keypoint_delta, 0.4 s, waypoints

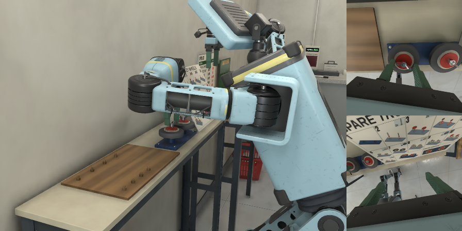R 182 136 1534, 0 100 0, 38 0 93, 110. L 3 332 1247, 0 100 0, 60 0 80, 48. Base. Camera 421, 1 24 97, 100 -2 0

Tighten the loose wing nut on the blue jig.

R500500500 L500502499445499514554500490 B500500500
